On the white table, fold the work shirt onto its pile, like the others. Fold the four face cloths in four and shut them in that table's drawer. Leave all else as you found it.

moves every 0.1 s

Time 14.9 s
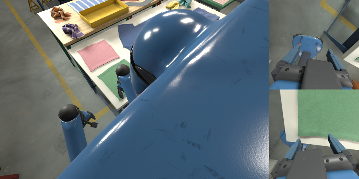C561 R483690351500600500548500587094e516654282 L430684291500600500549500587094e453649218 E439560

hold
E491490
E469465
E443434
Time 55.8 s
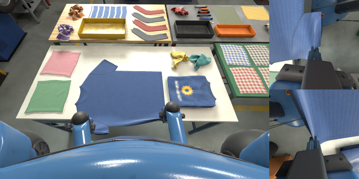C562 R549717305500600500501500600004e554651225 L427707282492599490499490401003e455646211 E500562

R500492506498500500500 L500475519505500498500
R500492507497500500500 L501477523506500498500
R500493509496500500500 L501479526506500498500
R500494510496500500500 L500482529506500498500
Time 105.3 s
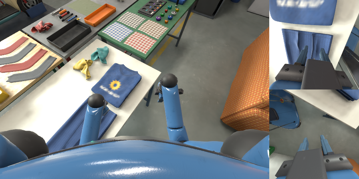C562 R537682330499600509499491600044e551653252 L446693313489599513578517440043e443652228 E500562

R480502490499505500500 L487500509500485498500
R479502490499505500500 L488500509499485498500
R479503491499505501500 L488501509500486498500
R479503492499506501500 L487501508500486499500
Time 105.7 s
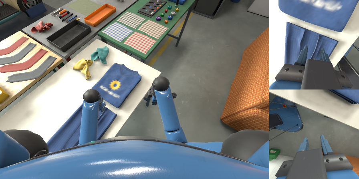C562 R528683326500600507507493599044e551653250 L440693317490599510590514459043e445652233 E500562

R479503492499506501500 L487500508500485499500
R479503492499505500500 L488501508500485498500
R478504492499505500500 L489501509500485498500
R478504493499505501500 L489501509500485498500
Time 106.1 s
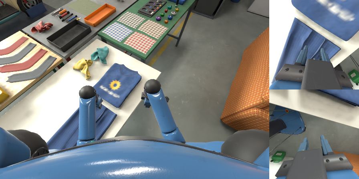C562 R519684323501600506515494599044e550653251 L435694320490599507597511478043e445653239 E500562

R478504494499505501500 L489501509500485498500
R477505493499505501500 L489502508499485498500
R477505493499505500500 L490502508499486499500
R478505494499505500500 L490502508500486499500
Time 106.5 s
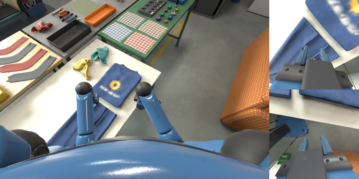C562 R508687319501600505524495597044e548653252 L430695324492600504600508504043e445653245 E500562

R478506495499505501500 L490502508500485498500
R477507494499506501500 L490502508500485498500
R477506494499506501503 L490502508500485498500
R477506495499505501500 L490502508500485498500
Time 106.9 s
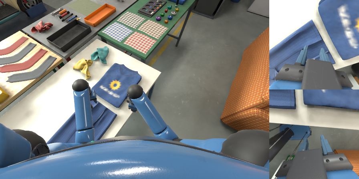C562 R498690317500600503532497595044e546652254 L425696328494600502596505527043e444653250 E500562

R477507495499505500500 L491503508500485499500
R476508495499505500496 L491503508500486499500
R476508496499505501500 L491503508500486498503
R477508496499505501500 L491503508500485498500
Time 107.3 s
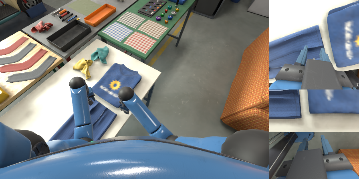C562 R487694314501600502540498592046e541652257 L421697332497600501588503548043e442653255 E500562

R477508496499505501506 L492503508500485498500
R477508496499505500500 L492503509500485498496
R476509496499506500500 L492505508500485498500
R476512496500506501500 L492507509500487499500
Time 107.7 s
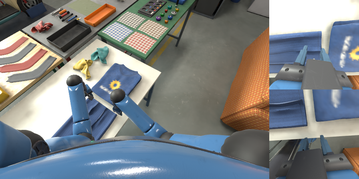C562 R478697313501600500546499589042e536650260 L418699335499600500576500565046e440652260 E500562

R475515497500505501500 L494510510500488500500
R475521498500505500500 L496517513500489500500
R475525499500505500500 L498523514500490500500
R480522500500504501500 L499521512501492500500
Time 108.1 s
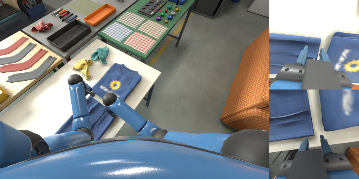C562 R465707312501600500554499584042e529648264 L415707341500600499561500579042e439651265 E500562

R486516500500502501500 L500515509501494500500
R493508500 L500508504
hold
hold
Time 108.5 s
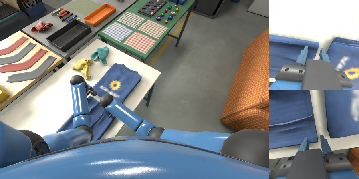C562 R462711312500600500556500583042e526647265 L415711343500600500556500583042e438650267 E500562

R500500499500501500500 L501499500
hold
hold
R500502500 L499502500
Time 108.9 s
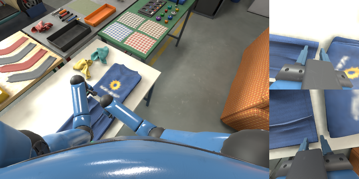C562 R461711312500600500557500582042e526647265 L415711343500600500557500582042e438650267 E500562

R499505500499499501500 L499505499499500501500
R498507500 L500508499498500501500
R498509501498500501500 L500509499498500501500
R499508500 L499508499498500501500
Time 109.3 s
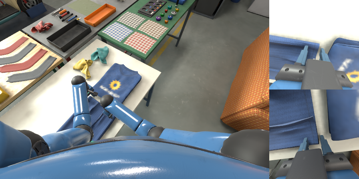C562 R461714312499600499556501583042e525646266 L415714343499600498557502582042e438650268 E500562

R499506500499500501500 L499506499
L499503499
hold
hold
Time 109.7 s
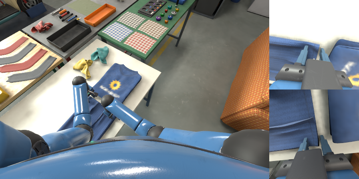C562 R460716312498600497556503583042e525646266 L415716343498600497557503582042e438650268 E500562

R500500500
hold
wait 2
R500501500 L500501500
hold
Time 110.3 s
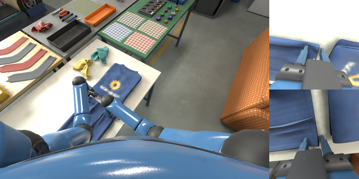C562 R460717312498600497556503583042e525646266 L415716343498600497557503582042e438650268 E500562

R500502500 L500501500
hold
L500501500
R500502500 L500502500
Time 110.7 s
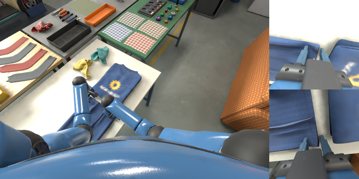C562 R460717312498600497556504583042e525646266 L415717343498600497557504582042e438650268 E500562

hold
R500502500500500500479 L500501500500500500479
hold
hold
hold
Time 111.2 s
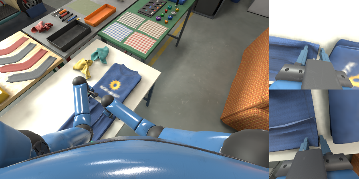C562 R460717312498600497556504583032e525646267 L415717343498600497556504582040e438650268 E500562

hold
hold
R501503500 L500502501500500500497
hold
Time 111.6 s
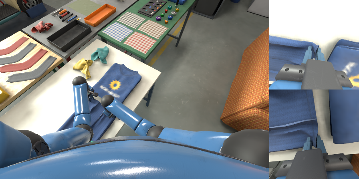C562 R460717312498600497556504583022e525646267 L414717343498600497556504582019e438650269 E500562

R501503501500500500490 L500502501500500500490
R501503501500500500490 L500502500500500500490
R501503500501500499490 L500502500500500500495
R501503500501500499492 L500503501500500499495
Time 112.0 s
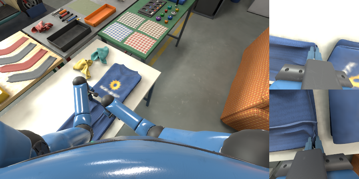C562 R460717312498600497556504583013e525646267 L415717343497600497556504583005e438650269 E500562

R501503500500500500494
R501503500500500500494
R502503500500500499494
L500503500500500500490
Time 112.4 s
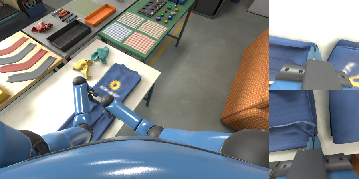C562 R460717312497600497556504583007e525646267 L414717343498600497556504583005e438650269 E500562

hold
R501503500
hold
hold
hold
R501504500
hold
R502503500
hold
R501503500 L500504500
hold
L500503500
R501504500
hold
hold
hold
R501503500
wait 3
R501504500
hold
hold
R501503500
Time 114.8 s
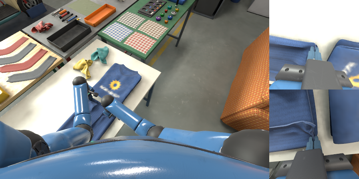C562 R460717312498600497556504583007e524646267 L414717343498600497556504583004e438650269 E500562

hold
hold
R501504500
hold
hold
R501503500
hold
hold
R501504500
hold
hold
hold
R501503500
hold
R501504500
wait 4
R501503500
hold
hold
R502499500 L500498501
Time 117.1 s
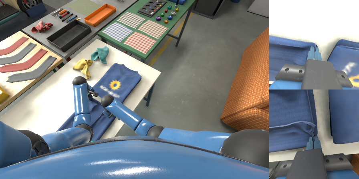C562 R460717312498600497556504583007e524646267 L414717343498600497556504583004e438650269 E500562

R502493501 L500493501
R502486502501501500490 L500486502501501500500
R502481502502501501500 L500480502503501501500
R502479502502500502500 L501478503503500502500
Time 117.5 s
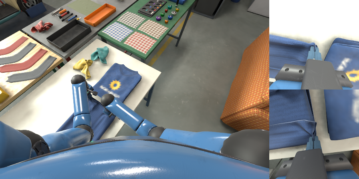C562 R461711312497600499557503582006e527647265 L415711343498600499557502582004e439650267 E500562

R502478503503500502500 L501479504503500502500
R502479504503500502500 L501479505503500502500
R502481504503500501500 L502480505503500502500
R502484504502500501500 L502484505502500502500
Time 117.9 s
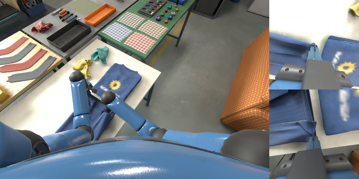C562 R462702314494600503557501583005e529648264 L415701345494600503557500582004e439650266 E500562

R502489503502500501500 L502489504
R501494501 L501494502501500501500
R500498500
hold
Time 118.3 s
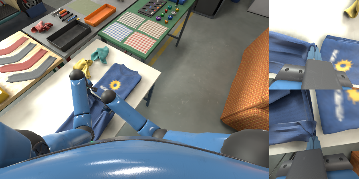C562 R462699315493600505557500583005e529648263 L416698346493600505557500582004e439650267 E500562

hold
hold
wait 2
R501493502501500500500 L500492503502500500500
R501485504502501501500 L500484505503500501500
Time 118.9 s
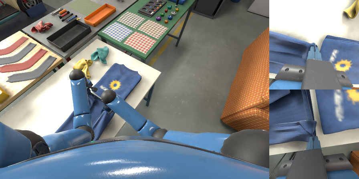C562 R462698315493600506556499583005e529648263 L416697347493600506557499582004e439650267 E500562

R502477507503501502500 L501477508504500502500
R504472510505500502500 L502472512505500502500
R505470513505500502500 L503470514505500502500
R506471514505500502500 L504471515505500503500
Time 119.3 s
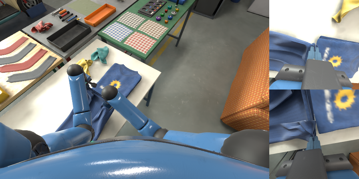C562 R463686320489599512557496582005e530648264 L417686352490599513557495582004e439650269 E500562

R507472516505500502500 L505473517505500503500
R507474516505500502500 L506475518505500503500
R507480514504500502500 L505479515504500502500
R506486511503501501500 L504485511503500501500
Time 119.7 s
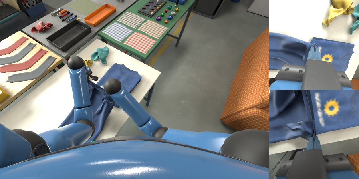C562 R466675326485597519557493582005e530648266 L419675359486597519557492582004e440648275 E500562

R504492506 L503493506502501501500
R501498501501500500500
L499500500
hold
